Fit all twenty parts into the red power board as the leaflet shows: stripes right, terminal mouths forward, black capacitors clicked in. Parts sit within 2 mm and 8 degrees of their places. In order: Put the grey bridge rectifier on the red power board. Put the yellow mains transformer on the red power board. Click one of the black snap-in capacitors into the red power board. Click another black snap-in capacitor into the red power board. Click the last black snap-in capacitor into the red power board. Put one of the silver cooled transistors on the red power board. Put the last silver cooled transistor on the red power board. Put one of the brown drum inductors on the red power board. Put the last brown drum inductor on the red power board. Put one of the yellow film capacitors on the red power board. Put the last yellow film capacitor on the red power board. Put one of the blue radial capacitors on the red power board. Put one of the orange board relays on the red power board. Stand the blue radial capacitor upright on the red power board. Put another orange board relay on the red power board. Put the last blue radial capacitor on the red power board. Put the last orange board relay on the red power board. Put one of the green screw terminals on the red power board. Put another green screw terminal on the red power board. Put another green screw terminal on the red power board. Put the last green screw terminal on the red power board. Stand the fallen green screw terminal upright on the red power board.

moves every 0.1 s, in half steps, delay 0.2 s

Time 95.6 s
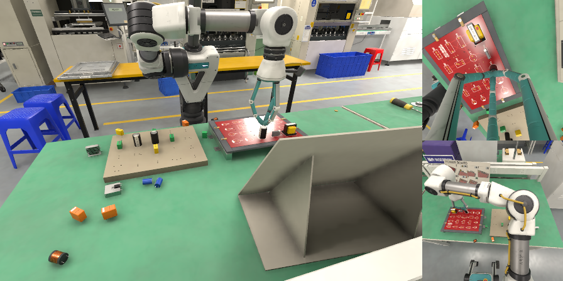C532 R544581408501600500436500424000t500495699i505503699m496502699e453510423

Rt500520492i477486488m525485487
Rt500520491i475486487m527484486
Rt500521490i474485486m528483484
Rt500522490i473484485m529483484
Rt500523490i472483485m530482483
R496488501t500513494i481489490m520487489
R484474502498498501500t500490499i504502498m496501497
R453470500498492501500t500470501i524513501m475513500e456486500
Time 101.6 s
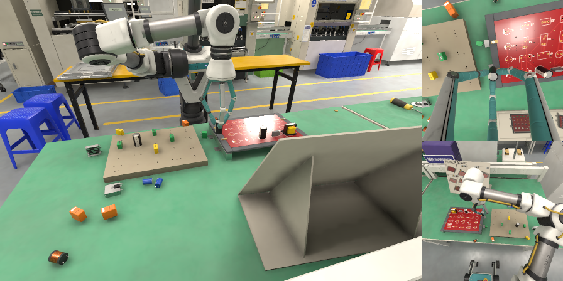C532 R508580405499600501593501464019t500485698i514508699m486508699e417521417

R600504501499456498500
R586508502499466498500e582512497
R560514501499478498500e556510499
R536518501
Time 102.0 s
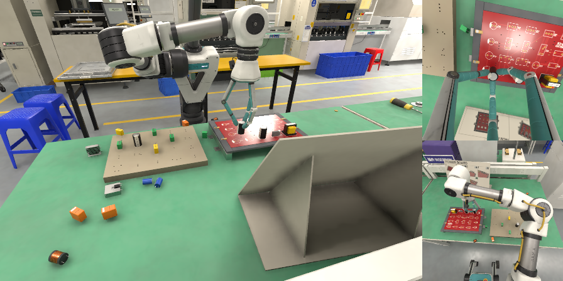C532 R526581404500600501600500493019t500485698i514508699m486508699e435523415

R517516503
hold
hold
hold
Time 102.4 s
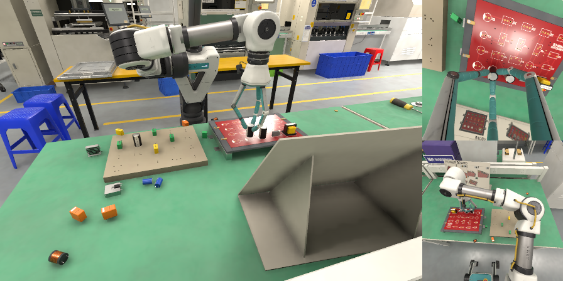C532 R532584404500600501600500500019t500485698i514508699m486508699e442525415

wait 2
R500500500499496498500
R500504500499494496500
R500506500t500514495i478489491m522488490
R500506500
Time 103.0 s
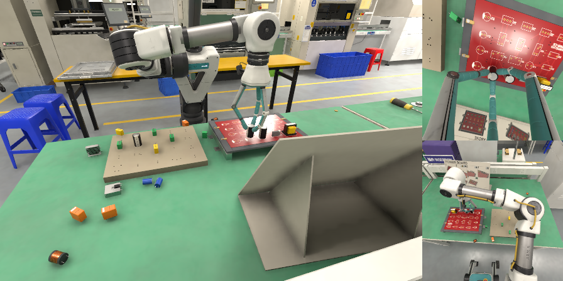C532 R533584404501600501600499501019t500485698i514508699m486508699e442525414

R501504502
R502504503
R502504503
R502506503
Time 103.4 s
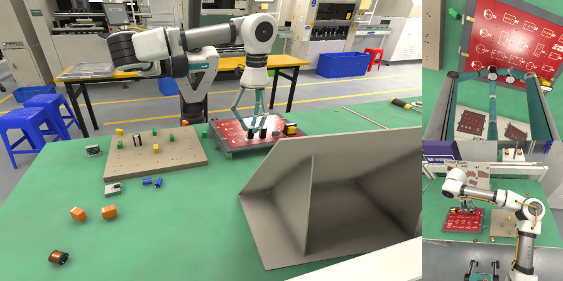C532 R533585404502600501600498503019t500485698i514508699m486508699e440526414

hold
hold
R501498502
hold
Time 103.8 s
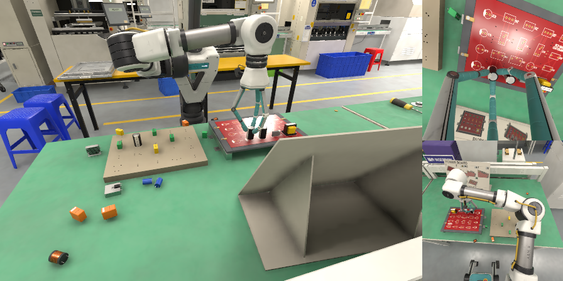C532 R533586404502600500600498503019t500485698i514508698m486508698e440526414

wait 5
R500498503
hold
hold
R500498503499502498500
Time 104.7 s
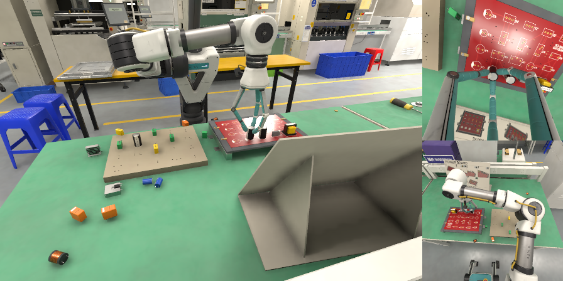C532 R533585404502600501600498503019t500485698i514508699m486508699e440526414

hold
R500500503
R501502502500500500500
hold
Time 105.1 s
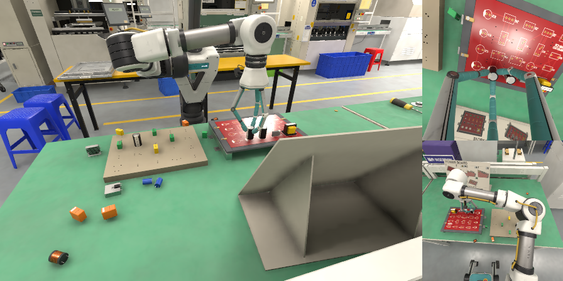C532 R532585404503600500600497502019t500485698i514508699m486509699e440527414

R502504503
R502506503
R501508502
R501508502
R501510502
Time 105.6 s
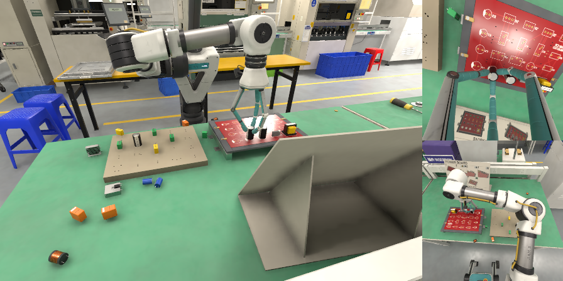C532 R532586404503600500600497502019t500485698i514508698m486509698e440527414

hold
R501510502
R501510502
hold
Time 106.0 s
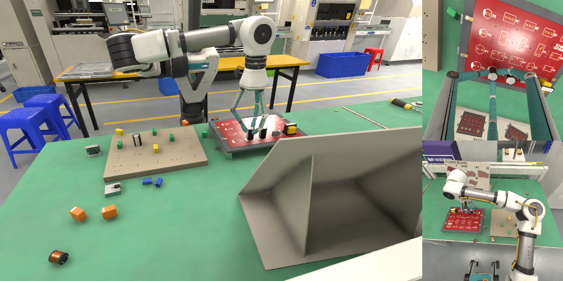C532 R532586404503600500600497502019t500485698i514508698m486509698e440527414

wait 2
R502502503t500512496i479491492m520489492
R502498503t500505498i491496497m509495497
R502484503t500499500i500500501m500500501
R497466502i501500500m499501500
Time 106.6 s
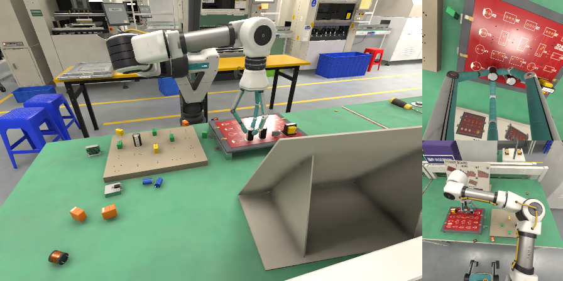C532 R532587404503600500600497502019t500485698i514509698m486509698e440528414

R470452502500502500500t500499500i501501500m499501500
R432448502500504500500t500498500i501501499m499501499
R391464500500508500500t500495500i503502500m497502500e399492504
R361478500501510502500t500489501i509505500m491505500e371496510
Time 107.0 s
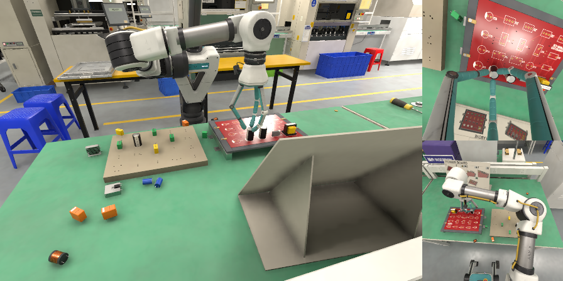C532 R530582404503600500600497502023t500484698i516509699m484510699e439526414

R344490500500512503500t500484502i513507501m486507501
R337496500500514503500t500485501i513507500m487507500
R337498500501516504500i509505500m491505500
R337498500502516503500t500496500m496502500e356524541
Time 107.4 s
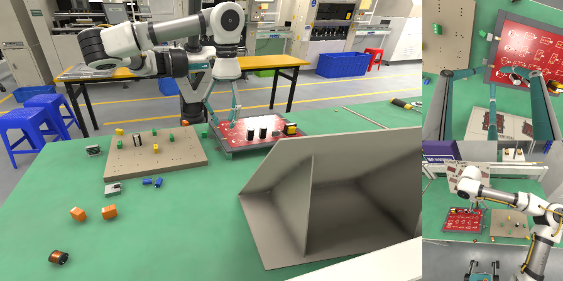C532 R508579403503600500600497496049t500469699i526515699m473516699e420524415

R337496500502518503500e359522551
R335496502501518504500e362526559
R336498503501516504500e368528567
R338500505501516504500
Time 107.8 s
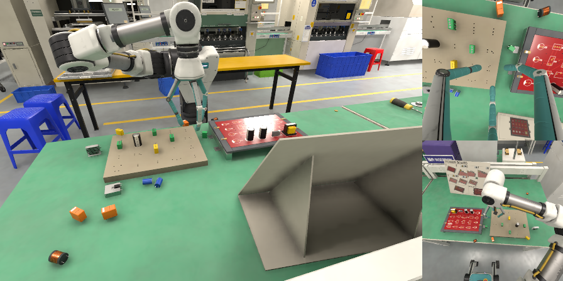C532 R481579402502600500599498487062t500463700i533519699m467519699e396528421

R343502506500514503500
R350506505500512503500
R371512503500510503500
R392516502
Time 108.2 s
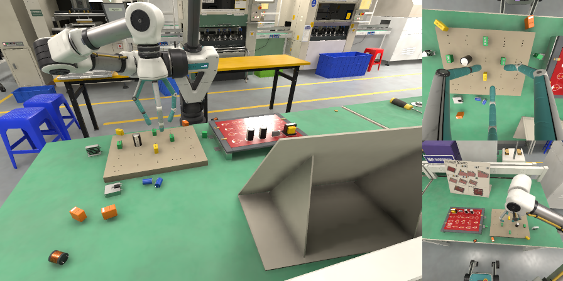C532 R455579402501600500598499478063t500463700i533519699m467519699e375532432

R430522502
R460526502501502502500
R484522502501502502500
R494512502
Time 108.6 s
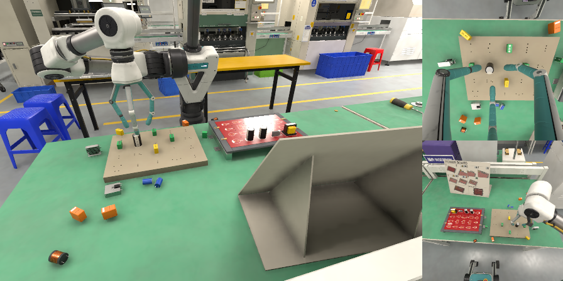C532 R438582402501600500597499475063t500463700i533519699m467519699e362539442

hold
hold
hold
R502510503t500503500i498499500m502499500
R504522502498500501500t500508500i493496500m507496500
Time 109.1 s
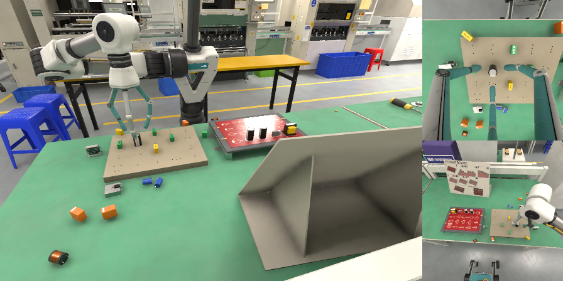C532 R437585402500600500597500474063t500463700i533519699m467519699e360541444

R502528503t500512500i490494500m510494500
R502526503t500512500i490494500m510494500
R502518503t500512500i490494500m510494500
R502510503t500511500i490495500m510494500
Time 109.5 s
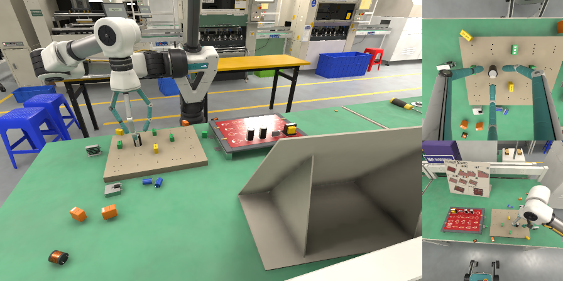C532 R437588402500600500597500474048t500470700i527516699m473515699e360542444

R502506503t500505500i491495500m509495500e496498505
Rt500504500i496498500m504498500
Rt500504499i497498499m504498499
R501498502t500511496i489494496m512493495
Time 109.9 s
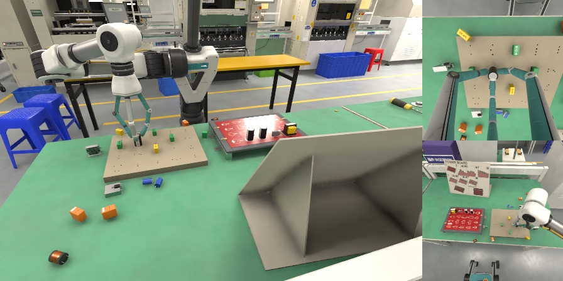C532 R437590402500600500597500474023t500483700i516509699m484509700e360542444

R501496502t500517493i481489492m520488491
R502492503t500518493i478487491m522487490
R505478504500502500500
R512462503500506500500t500516495
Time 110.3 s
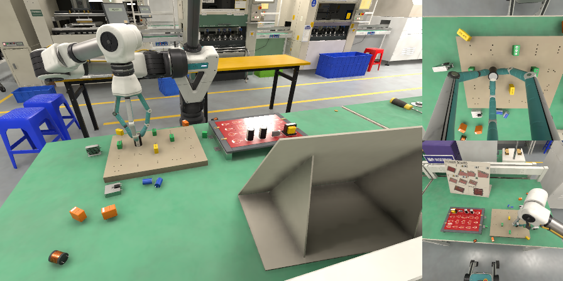C532 R437590402500600500597500474020t500485699i515509699m485509699e359542445

R537450500500516500500m522487491
R567448500500528500500
R594456500500542500500
R613466499500554500500
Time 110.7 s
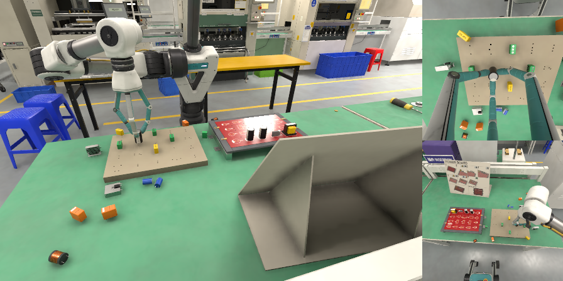C532 R439586402500600500596500471019t500486698i515509699m486509699e361540443

R622476500499564498500e582458440
R623484499499568498500e586456445
R622490500499572498500e589458449
R622494500499574498500e590460454
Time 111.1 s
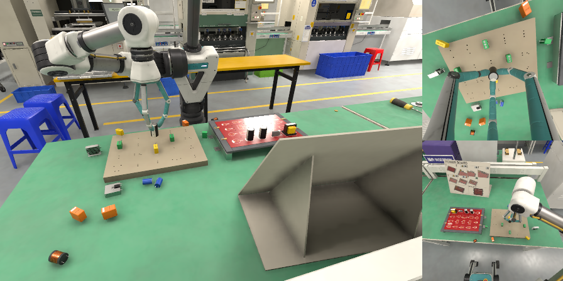C532 R455580402500600500585500447019t500486699i515509699m486509699e373533433

R622496500499576498500
R620498501499576498500
R620498501499576498500
R622498500499576498500
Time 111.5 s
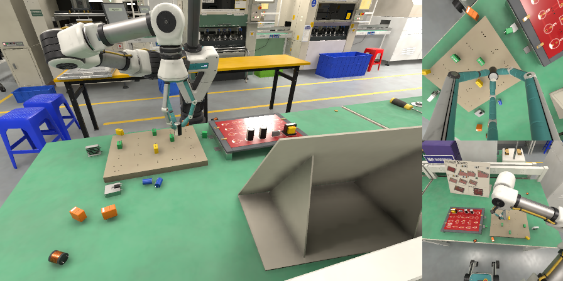C532 R474579401500600500557500418019t500486699i515509699m486509699e389525425

R624498501499574498500e607470474
R624500501499570498500e611472478
R622500500499564498500t500515495i478488490e610474484
R614502501499556498500e602482487
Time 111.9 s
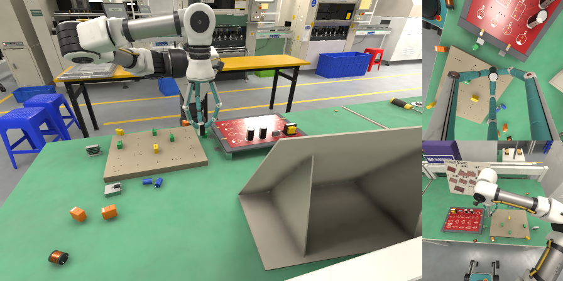C532 R494579401499600500518500402019t500486699i515509699m486509699e406520420

R603504502499546498500e590488491
R587508501499534498500e578498492
R563516501499522498500e554506493
R538520502499512498500e528508494
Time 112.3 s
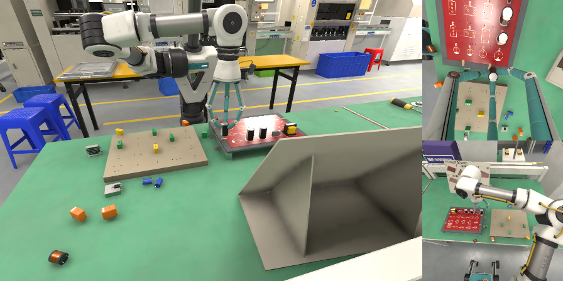C532 R512580401499600500485500401019t500486699i514509699m485508699e423516418

R517516503
hold
hold
hold
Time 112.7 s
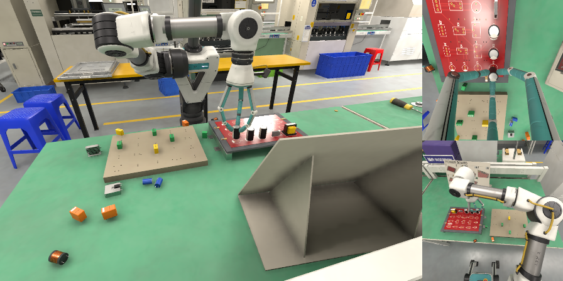C532 R520583401500600500475500403019t500486699i514509699m485508699e430516418

hold
R502500503498498501500m523488490
R504504505497496502500
R505506504495494504500
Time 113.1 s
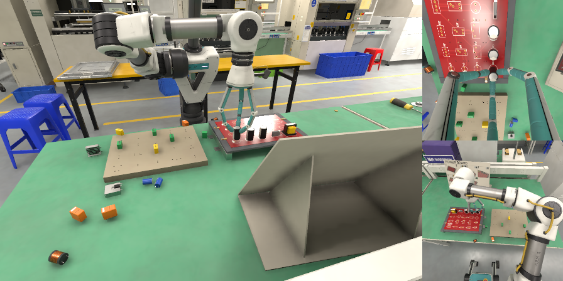C532 R521583401500600500475500403019t500486699i514509699m485508699e430516418

R505506504
R504506502
R502504503
R502504503
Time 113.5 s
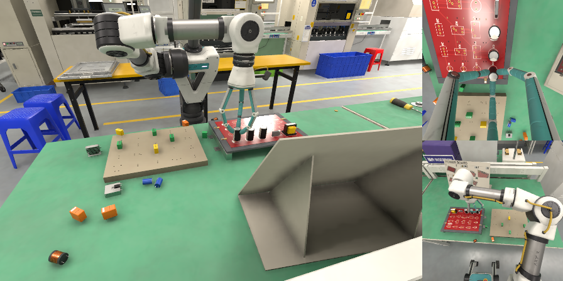C532 R521585401499600498477497403019t500486699i514509699m485508699e431516418

R502506503
hold
hold
R501498502
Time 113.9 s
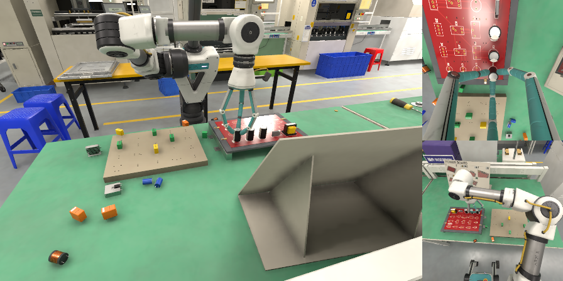C532 R521585401499600497478497403019t500486699i514509699m485508699e432516418

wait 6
R500498503
R498498501
hold
R498498501
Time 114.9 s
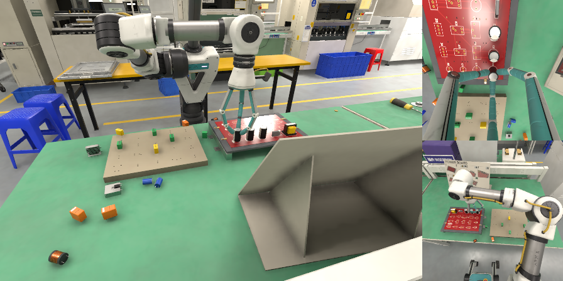C532 R521585401499600497478497403019t500486699i514509699m485508699e432516417

R498498501
Rt500509498i485491494m517492494
R501502502
R502504503
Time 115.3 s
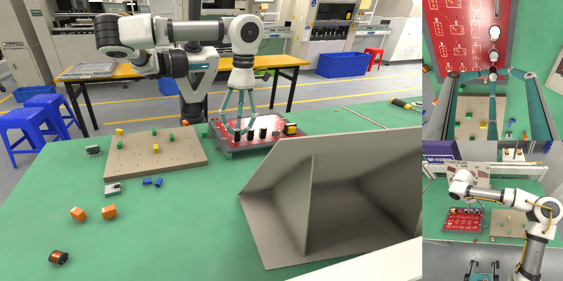C532 R521585401499600497478497403019t500486699i514509699m485508699e431516417

R502506503
Rt500512496i482491493m519491492
R501508502t500514495i480490492m521490491
Rt500516495i478488491m524489490
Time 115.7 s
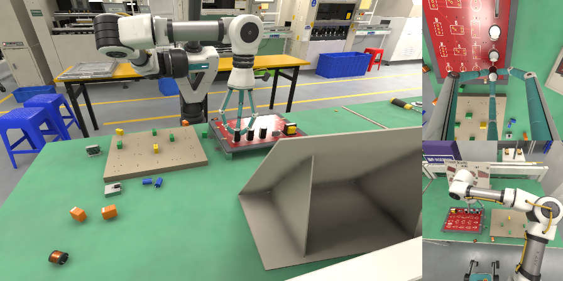C532 R521585401499600497477497403020t500485699i515508699m485508699e431516417

R501508502t500515495
R501508502
R501510502
hold
